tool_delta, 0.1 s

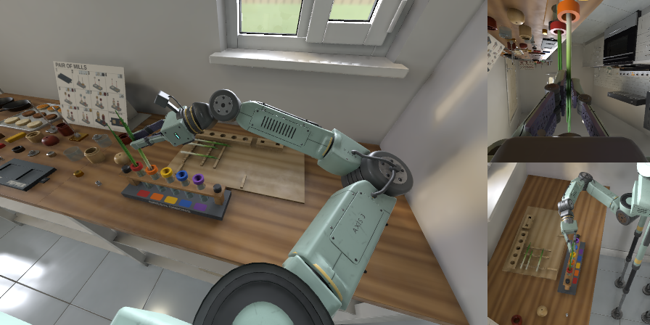R -270 268 344, -94 34 -10, 10 0 -99, 7. Base. Camera 498, 0 71 71, 100 0 0

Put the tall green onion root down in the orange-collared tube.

R542500514500500500499 B500500500
